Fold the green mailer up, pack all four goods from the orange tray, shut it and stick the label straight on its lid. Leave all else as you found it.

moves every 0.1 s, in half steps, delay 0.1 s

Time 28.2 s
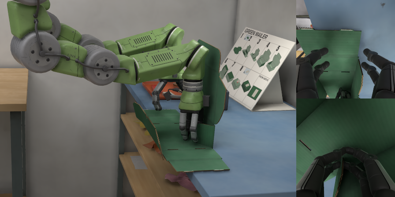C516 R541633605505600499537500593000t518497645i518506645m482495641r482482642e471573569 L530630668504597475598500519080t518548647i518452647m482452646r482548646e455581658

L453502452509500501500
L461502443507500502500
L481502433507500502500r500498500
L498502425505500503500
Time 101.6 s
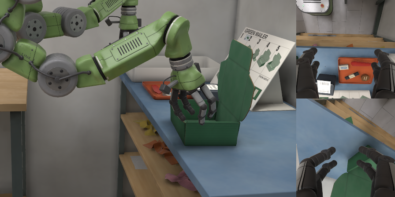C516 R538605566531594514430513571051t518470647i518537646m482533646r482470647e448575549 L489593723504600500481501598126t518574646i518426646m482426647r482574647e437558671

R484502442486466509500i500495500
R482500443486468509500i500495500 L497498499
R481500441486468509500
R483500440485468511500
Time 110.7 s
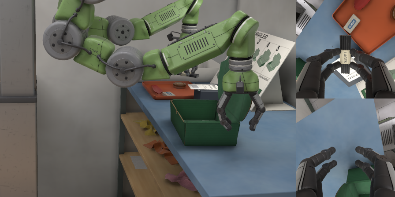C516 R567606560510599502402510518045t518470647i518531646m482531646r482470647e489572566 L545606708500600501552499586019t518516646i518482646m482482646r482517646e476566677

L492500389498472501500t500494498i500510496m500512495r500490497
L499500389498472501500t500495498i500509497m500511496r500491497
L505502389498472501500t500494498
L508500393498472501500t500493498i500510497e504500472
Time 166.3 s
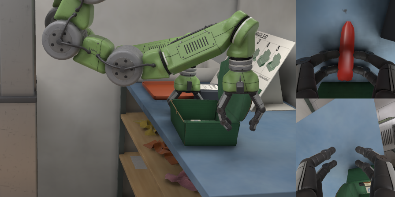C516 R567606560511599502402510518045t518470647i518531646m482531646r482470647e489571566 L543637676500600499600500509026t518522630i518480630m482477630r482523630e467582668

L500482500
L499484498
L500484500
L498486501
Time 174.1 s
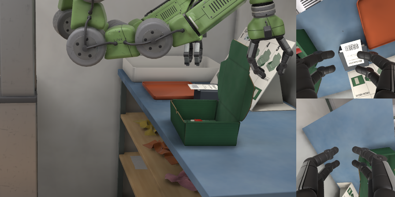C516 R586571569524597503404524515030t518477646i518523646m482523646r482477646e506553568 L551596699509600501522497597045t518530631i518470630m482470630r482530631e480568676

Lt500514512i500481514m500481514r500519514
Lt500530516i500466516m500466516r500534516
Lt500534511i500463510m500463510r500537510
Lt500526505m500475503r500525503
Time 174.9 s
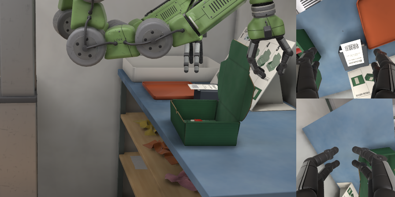C516 R586571569524597503404523515030t518477646i518523646m482523646r482477646e506553568 L551596699509600501522497597126t519573647i518426647m482426647r482574647e480568676

B491500496
B476501489
B460503482
B450504478
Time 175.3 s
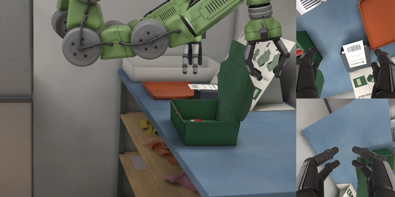C516 R578572564523597502404523517030t518477646i518523646m482523646r482477646e496553565 L546597695508600501525497597126t519574647i518426647m482426647r482574647e472568674

B449503477
B456502481
B471501487
hold
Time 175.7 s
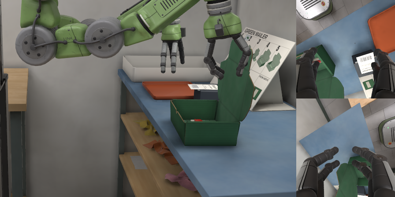C516 R552569554525597501406525523030t518477646i518523646m482523646r482477646e476553560 L528595686510600501530496595126t519574647i518426647m482426647r482574647e458568670

hold
hold
hold
hold
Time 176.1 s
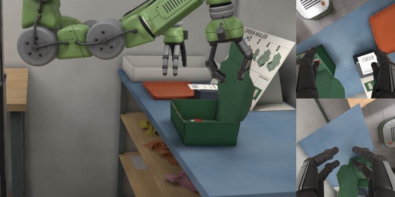C516 R558572554523597501405523523030t518477646i518523646m482523646r482477646e476553559 L533597687508600501531497595126t519574647i518426647m482426647r482574647e459568670

hold
hold
hold
hold
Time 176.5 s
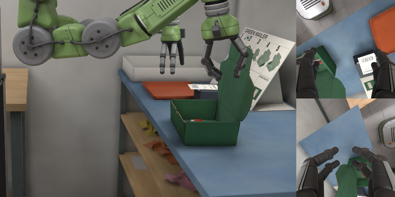C516 R554570554525597501406524523030t518477646i518523646m482523646r482477646e476553559 L530596686509600501530496595126t519574647i518426647m482426647r482574647e458568670

hold
R526492530495492504500t500499500i500502500m500502500r500498500 L516490499492514496500t500499500i500501500m500501500r500499500
R546484559490484507500t500498500m500503500 L528478495487528493500t500493500i500507500m500507500r500493500
R559480576488480508500i500502500r500498500 L539472496485534492500t500488500i500512500m500512500r500488500
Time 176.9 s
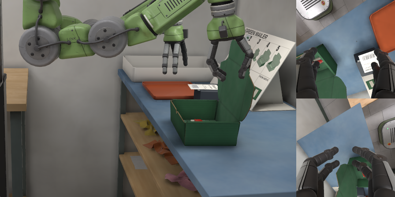C516 R560570559521598499404521517032t518476647i518524646m482524646r482476646e481549562 L534594686511599495539500592126t519572647i518428647m482428647r482572647e461566671

R564482576488480508500 L542474499484534490500t500489500m500511500
R566482576488480508500 L544476499482534491500t500491499i500510499m500511499r500490499
R563482574488480508500 L542476495482534491500t500494500i500510500m500511500r500490500
R561482575487480506500 L541474496482534491500t500495500i500511500m500511500r500490500
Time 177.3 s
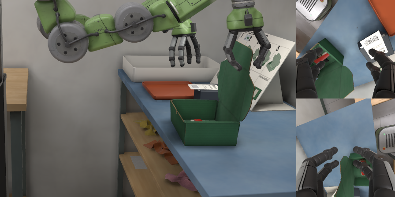C516 R574567575514599493401515501034t518475647i518525646m482526646r482475646e496540571 L544590685513597481561508579100t519559647i518442647m482443647r482558647e469562676

R557484574487482506500 L540472494484534490500t500495500i500512500m500512500r500489500
R538488580492486507500 L541472496484532490500t500494500i500511500m500512500r500489500
R519494588495490506500 L541474496484532490500t500493500i500511500m500512500r500489500
R502500594497496505500 L541474496484534490500t500492500i500511500m500512500r500489500
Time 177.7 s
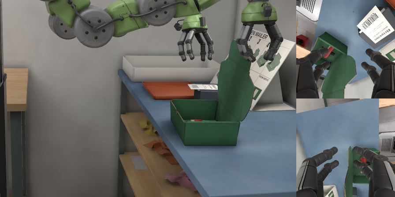C516 R583565591509599487401508490034t518475647i518525646m482526646r482475646e507531581 L553584684512593466579512561081t519552647i518455647m482457647r482545647e478555681

R492502595497498505500 L541474496484534490500t500491500i500512500m500512500r500489500
R488502583 L541474496482534491500t500491500i500512500m500512500r500488500
R488502569 L541476496482532491500t500491500i500512500m500511500r500488500
R490504562502500499500 L542474493484532490500t500490500i500505500m500505500r500494500
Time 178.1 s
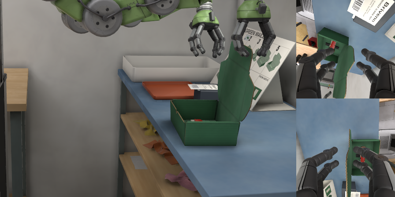C516 R581566609507599486401505489034t518475647i518525646m482526646r482475646e508527591 L562579683507588452592513538056t519541647i518468647m482470647r482532647e488546686

R490502562 L544474493484532490500t500488500i500506500m500504500r500494500
R489502560 L544474493484534488500t500488500m500502500r500496500
R490502555 L538476494486530490500t500497499i500509498m500508498r500491498
R492502534 L522484495491518492500t500487496i500523492m500522492r500477492
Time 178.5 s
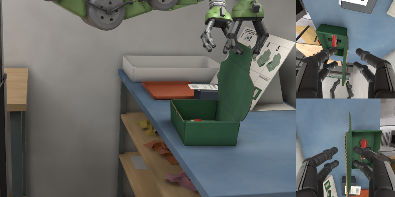C516 R580567622507599486401505489034t518475647i518525646m482526646r482475646e508524598 L572575682499581442599510513038t519528647i518475647m482475646r482526647e500532690

R493498511 L505492494t500499500i500502500m500501500r500498500
Re499482498 Lt500489498i500510497m500509497r500490497e504486501
Lt500503502i500487504m500488504r500512504
Li500491502
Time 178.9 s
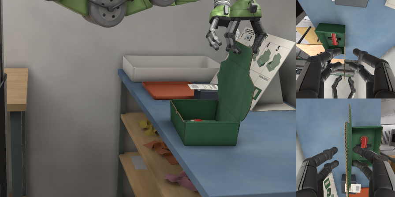C516 R580566624507599486401505489034t518475647i518525646m482526646r482475646e507521599 L573574681499580440599509510020t519521645i518485644m482484644r482515644e501529691

hold
hold
hold
R494500495 L492496496
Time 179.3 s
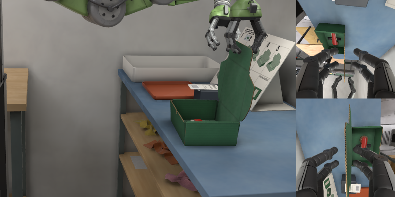C516 R580567624507599486401505489034t518475647i518525646m482526646r482475646e507521599 L573574682499580441599509511034t519525647i518475646m482475646r482525647e501529691

R493498492
L492496494
R494498495
L494498495
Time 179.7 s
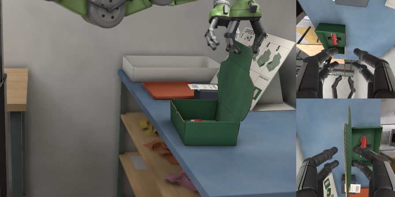C516 R579567624507599487401505489034t518475647i518525646m482526646r482475646e507522598 L572574681499581441599509511034t519525647i518475646m482475646r482525647e500530690

hold
Rt500505500i500495500m500496500r500505500
hold
Rt500505500m500496500
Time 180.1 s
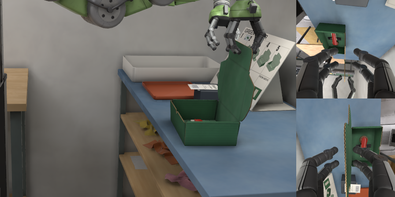C516 R580567624507599487401505489028t518478647i518522646m482523646r482478646e507522598 L573574681499580441599509511034t519525647i518475646m482475646r482525647e500530690

Rt500505500i500495500m500496500r500505500
Rt500505500i500495500m500496500r500505500
Rt500505500m500496500
Rt500505500i500495500m500496500r500505500
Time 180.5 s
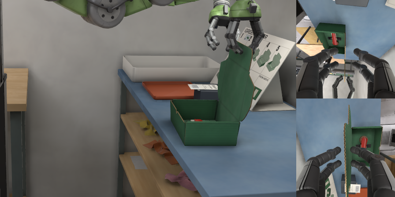C516 R579567624507599487401505489017t518484646i518517646m482519646r482483646e507522598 L572574681499580441599509511034t519525647i518475646m482475646r482525647e500530690

Rt500505500i500495500m500496500r500505500
Rt500505500i500495500m500496500
Rt500505500i500495500m500496500r500505500
Rt500505500i500495500m500496500r500505500
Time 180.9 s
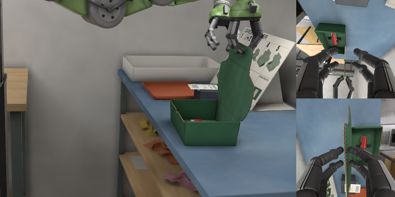C516 R580567624507599487401505489006t518490646i518512647m482515646r482488646e507522598 L573574681499580441599509511034t519525647i518475646m482475646r482525647e500530690

Rt500505500i500495500m500496500r500505500
Rt500504500i500495500m500496500r500505500
Rt500500499i500500499m500496500r500505500
R491500497500500494500t500499499i500500499m500496500
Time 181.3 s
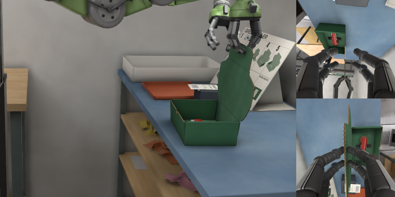C516 R580567624507599487401505489001t518493647i518509647m482511646r482493647e507522598 L572574681499580441599509511034t519525647i518475646m482475646r482525647e500530690

R480502496503500482500t500502499i500497499m500499500r500501499
R467504494504500472500t500514495i500481492m500485493r500516492
R460506492504502465500t500525487i500466480m500469481r500532479
R458508492503502461500t500533478i500457467m500459469r500542466
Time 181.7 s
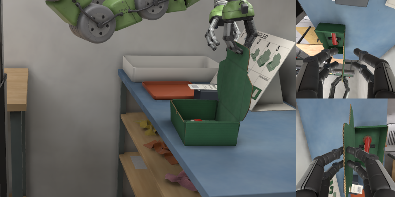C516 R575567623525596489403524490000t518494647i518507646m482509646r482495646e497537596 L573574681499580441599509511034t519525647i518475646m482475646r482525647e500529690

R458510494503500461500
R460510494503500461500r500540468
R465514494504500461500t500531478i500459469m500461472
R467516494504500461500 L497500497
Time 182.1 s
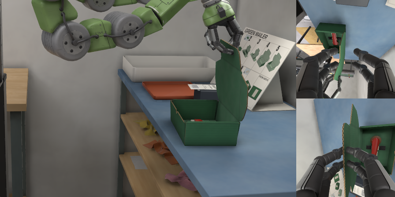C516 R568568622551586491414550491000t518494646i518506645m482508645r482495646e482556593 L572573681499580441599509511034t519525647i518475646m482475646r482525647e501529690

R467522496504500461500
R469526495504500461500
R472530496504500461500
R475534495504500461500
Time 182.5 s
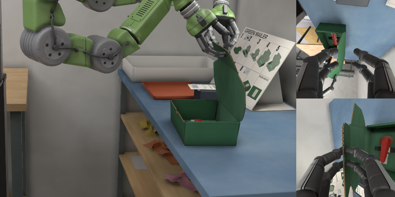C516 R562569622573568494432573493000t518494646i518506645m482507645r482495646e467572587 L572573681499580441599509511034t519525647i518475646m482475646r482525647e501529690

R475536495503500461500
R477538495503500461500
R482540495504500461500
R484542497504500461500
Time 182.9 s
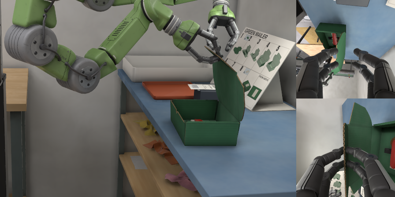C516 R557573621589545495455589496000t518495646i518506645m482507645r482495646e453585579 L572574681499580441599509511034t519525647i518475646m482475646r482525647e501529690

R486544496503500461500
R488544495502500460500
R488542495502500460500
R488542495503500461500i500458467m500462472r500540468
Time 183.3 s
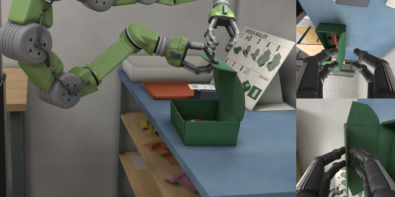C516 R555579621598518496482598499000t518496645i518507646m482507645r482495645e443592570 L572574681499580441599509511034t519525647i518475646m482475646r482525647e501529690

R496542495503500461500
R505546496503500461500
R512546498503500461500
R512544498502500466500
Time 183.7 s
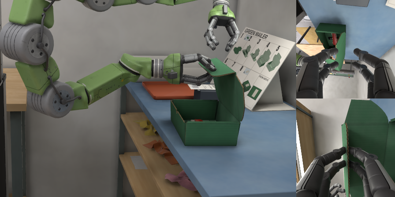C516 R555585621599489496511599502000t518496645i518508647m482507645r482495645e441597567 L572574681500580441599509511034t519525647i518475646m482475646r482525647e501529690

R508522498498500492500t500529481i500457465m500462471
R503500497496500520500
R501486496494500535500
R499482496494500540500
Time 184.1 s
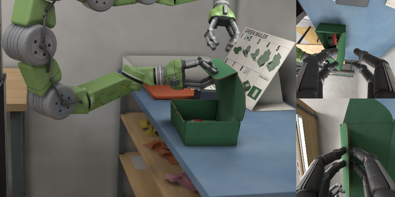C516 R557584621600493496507600502000t518496645i518508647m482508646r482495645e441596568 L572574681499580441599509511034t519525647i518475646m482475646r482525647e501529690

R499480496494500540500
R503478497496500539500
R508476500495500537500
R513474500495500537500t500528481i500456463m500461470r500540469
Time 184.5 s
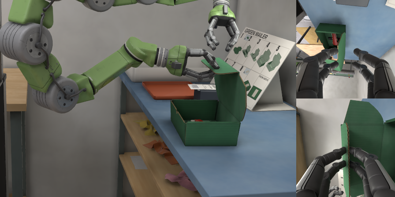C516 R558580621598520496480598499000t518497645i518508647m482508646r482495645e445592571 L572574681499580441599509511034t519525647i518475646m482475646r482525647e501529690

R515472500495500537500
R515472500497500537500
R513472502497498537500
R513472500496498535500
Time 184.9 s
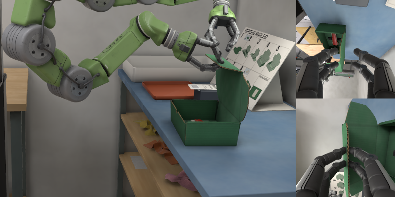C516 R561576621590544495456590496000t518496645i518508647m482508645r482496645e454585579 L572574681499580441599509511034t519525647i518475646m482475646r482525647e500530690

R506478500498500521500t500527482r500539470e542474527
Re521492512
R497496499501500502500
hold
